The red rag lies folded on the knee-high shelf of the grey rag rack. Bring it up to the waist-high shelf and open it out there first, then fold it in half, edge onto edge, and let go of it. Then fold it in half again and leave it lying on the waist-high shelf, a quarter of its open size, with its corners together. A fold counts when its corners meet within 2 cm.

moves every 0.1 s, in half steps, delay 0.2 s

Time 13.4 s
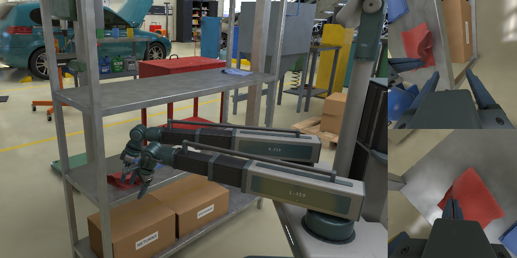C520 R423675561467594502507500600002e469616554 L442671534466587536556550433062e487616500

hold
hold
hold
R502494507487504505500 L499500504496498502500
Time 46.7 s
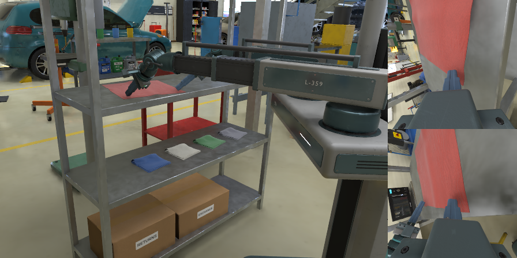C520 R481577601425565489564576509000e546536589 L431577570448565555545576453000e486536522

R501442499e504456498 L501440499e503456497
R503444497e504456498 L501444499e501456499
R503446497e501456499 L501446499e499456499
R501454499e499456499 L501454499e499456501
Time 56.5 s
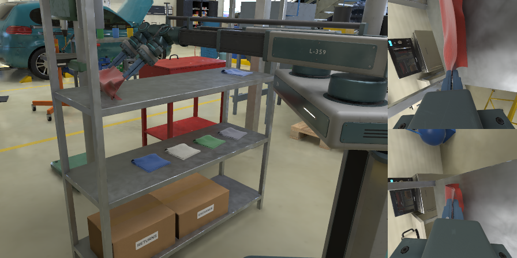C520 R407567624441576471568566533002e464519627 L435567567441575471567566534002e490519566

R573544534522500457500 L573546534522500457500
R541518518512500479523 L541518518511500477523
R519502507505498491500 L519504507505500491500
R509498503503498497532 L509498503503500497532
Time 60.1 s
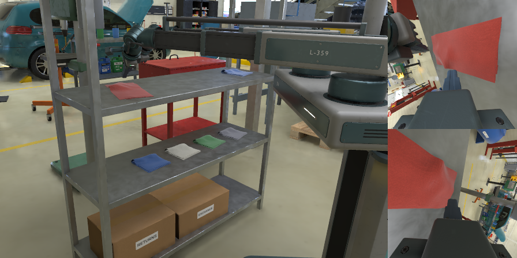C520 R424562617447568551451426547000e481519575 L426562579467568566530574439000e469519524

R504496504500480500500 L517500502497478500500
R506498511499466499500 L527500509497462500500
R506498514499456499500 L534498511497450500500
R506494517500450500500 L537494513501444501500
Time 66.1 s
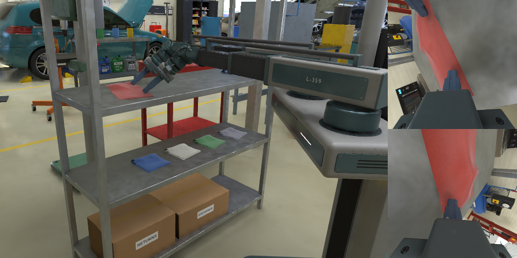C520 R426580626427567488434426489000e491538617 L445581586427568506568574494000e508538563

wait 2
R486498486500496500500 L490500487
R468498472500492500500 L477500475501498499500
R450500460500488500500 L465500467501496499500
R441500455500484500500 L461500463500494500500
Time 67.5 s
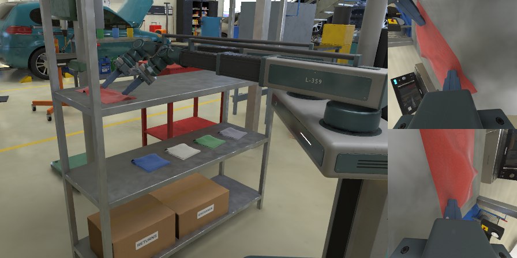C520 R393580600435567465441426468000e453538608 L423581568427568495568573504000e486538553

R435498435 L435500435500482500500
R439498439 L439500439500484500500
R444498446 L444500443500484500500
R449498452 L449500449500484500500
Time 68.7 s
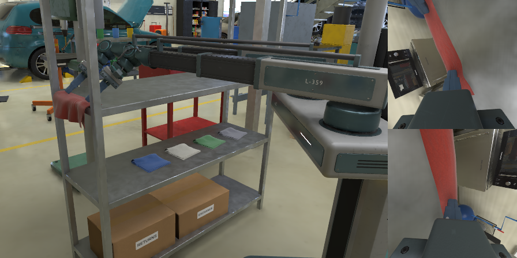C520 R367580576435567464441426467000e431538589 L397581544430568479565574520000e463538543

hold
hold
hold
hold
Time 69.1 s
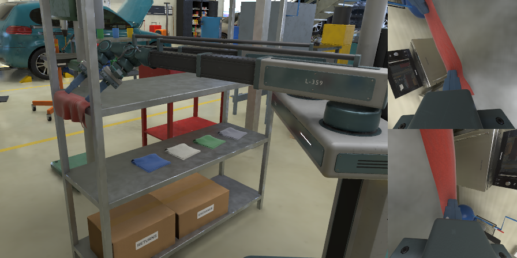C520 R367580576435567464441426467000e431538589 L397581544430568479565574520000e463538543

hold
hold
hold
hold
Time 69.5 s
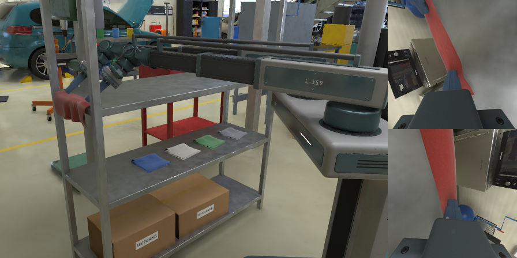C520 R367580576435567464441426467000e431538589 L397581544430568479565574520000e463538543

hold
hold
hold
hold
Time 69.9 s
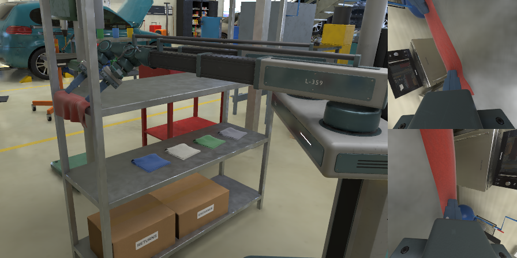C520 R367580576435567464441426467000e431538589 L397581544430568479565574520000e463538543

hold
hold
hold
hold
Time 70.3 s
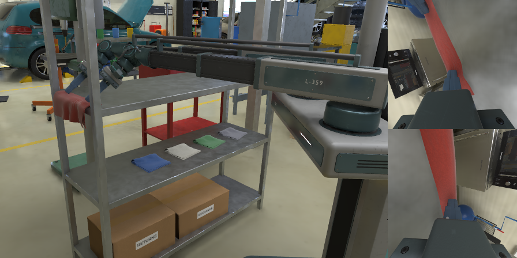C520 R367580576435567464441426467000e431538589 L397581544430568479565574520000e463538543

hold
hold
hold
hold
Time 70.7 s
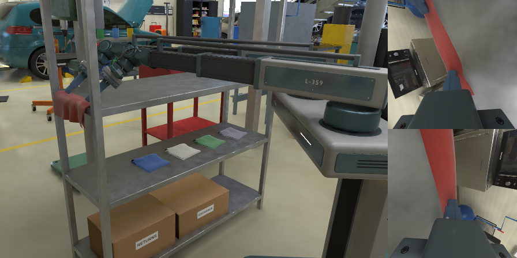C520 R367580576435567464441426467000e431538589 L397581544430568479565574520000e463538543

hold
hold
hold
hold
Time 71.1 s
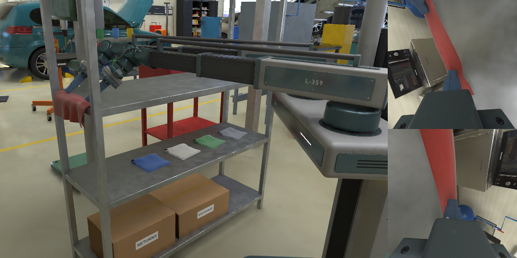C520 R367580576435567464441426467000e431538589 L397581544430568479565574520000e463538543

hold
hold
hold
R512500511500502500500 L511500508
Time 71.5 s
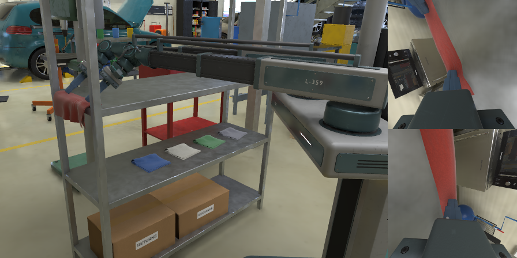C520 R367580576435567464441426467000e431538589 L397581544430568479565574520000e463538543

R525500524500504500500 L524500521500502500500
R538498536501506499500 L540500533501504499500
R543498542501506499500 L546500539501506499500
R552500547501508499500 L550500546501510499500
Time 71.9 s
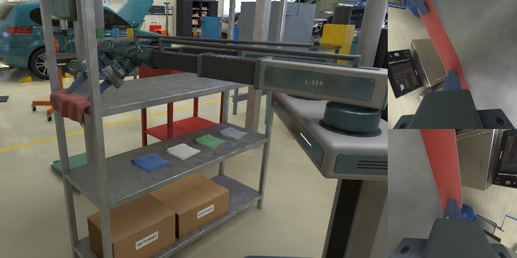C520 R370580579434567465441426469000e436538592 L400581547429567479565574519000e467538546

R556500551501510499500 L555500550500512500500
R561498555500510500500 L561500555500512500500
R564498561501510499500 L563500558501514499500
R565500562501510499500 L565500559501516499500
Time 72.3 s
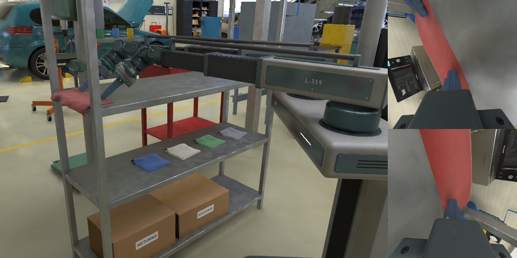C520 R381580589432567469439426472000e448538598 L411581557428567484566574514000e478538552

R565500562501510499500 L566500558501516499500
R564498561500512500500 L566500558500518500500
R565498559500512500500 L565500559500518500500
R562500557501510499500 L561500555501516499500
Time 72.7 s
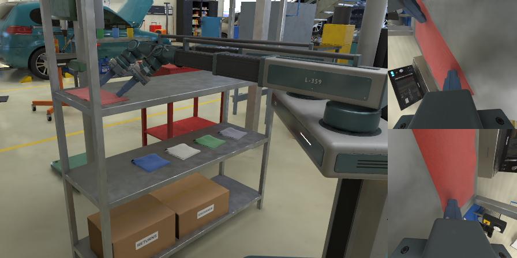C520 R395580602430567474437426477000e462538606 L425581570427568493567574506000e491538557

R558500555501510499500 L559500554500516497500
R552498550501508499500 L555500547500516497500
R548498546501508499500 L549500541501516499500
R540500536501506499500 L540500536501512499500
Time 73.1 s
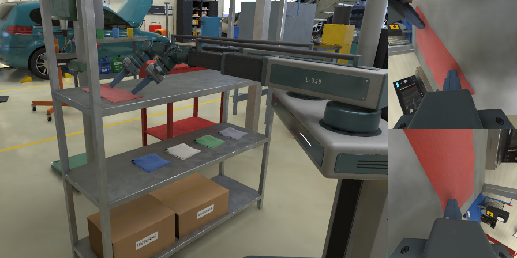C520 R407580614428567480436426482000e474538613 L437581582426568502567574498000e502538562

R532500528501506499500 L532500528500510497500
R517498517 L519500515
R507498507
hold
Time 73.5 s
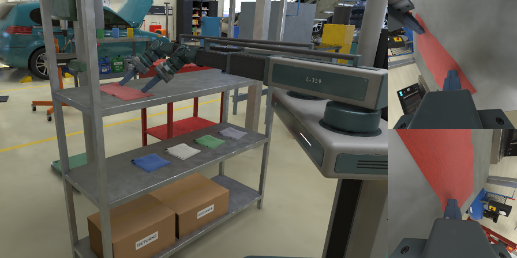C520 R415580621428567483435426485000e480538616 L445581589427568508567574492000e507538564

hold
hold
R501492501500502503500 L501494499501502501500
R501484501497504509500 L503486497503504506500
R501472499497510514500 L503474497503510514500
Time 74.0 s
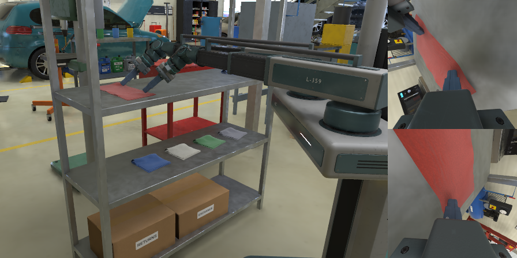C520 R415580621427566483435425485000e481538617 L445580589426567509567574492000e508538564

R504464496498518517500 L500462497503518520500
R504462490499530518500 L484458488506530520500
R501464487500542517500 L467460477507542518500
R501468482500546514500 L455468468505546515500
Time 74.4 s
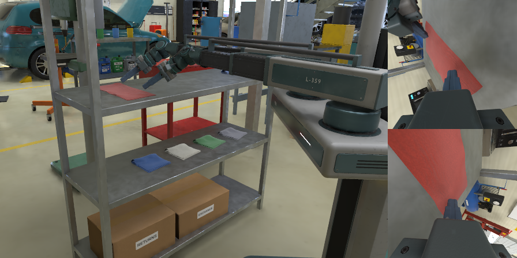C520 R415574621418557493443418495000e487538610 L444574589421557521555582486000e510538555

R501472479499548513500 L453478466502548510500
R500482480499546507500 L455488468500546506500
R500492480500544503500 L458492471500542503500
R500496483500536500500 L467494479501536501500
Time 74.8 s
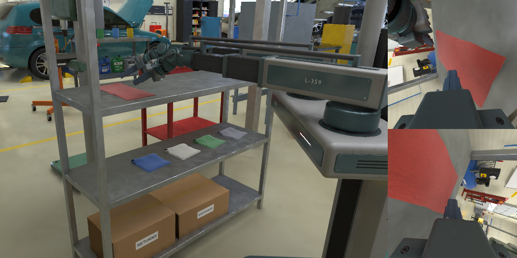C520 R415570617416550522452413513000e489538591 L433570582429551549541586471000e498538535

R501496487501526499500 L477494486500528500500
R503498494501516499500 L490496493500516500500
hold
hold
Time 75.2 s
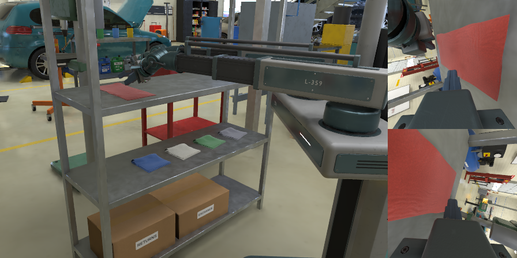C520 R414570614423550539455413522000e486538580 L427570579440550563534587464000e486538525

hold
hold
R501514499496500493500 L501514499493500493500
R501530499491500483500 L503532500486500486500
R501540499490500479500 L501540499483500483500
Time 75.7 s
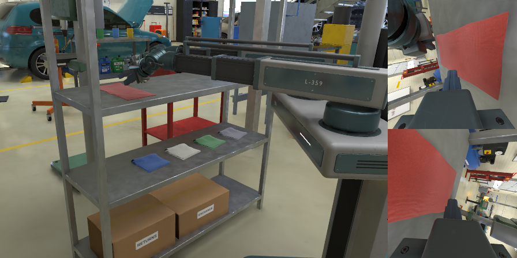C520 R415570614423551539455414523000e485538580 L428570579441551563535586463000e486538526

R504538498490500476500 L503540497483500483500
R503526497491500483500 L503528497487500488500
R501512499496500490500 L503514500493500493500
R501504499 L503504500497500497500
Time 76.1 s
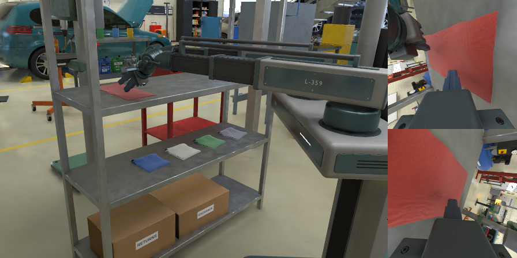C520 R415579615432565535442424529000e480538583 L428579579448565555544576453000e482538530

L501500499499500499500
L501500499
hold
hold
